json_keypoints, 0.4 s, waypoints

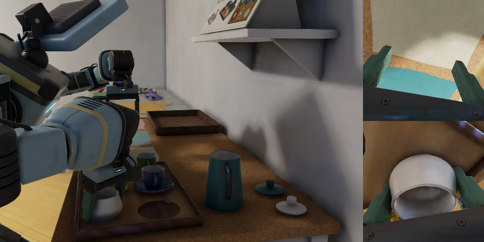R 324 -281 32, -18 19 -97, -71 -70 0, 79. L 392 236 132, 0 0 -100, -100 0 0, 86. Base. Camera 352 -1037 378, 19 96 -20, 98 -20 0
{"right": {"points": [346.3, -303.2, 147.9, 359.6, -246.1, 32.1, 289.4, -315.7, 31.9]}, "left": {"points": [391.1, 235.9, 252.4, 338.6, 235.8, 132.2, 444.5, 235.8, 132.6]}, "base": [0.0, 0.0, 0.000]}

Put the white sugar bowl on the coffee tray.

{"right": {"points": [346.1, -303.2, 147.9, 365.7, -240.2, 32.2, 283.2, -321.6, 31.9]}, "base": [-0.2, -0.1, 0.000]}
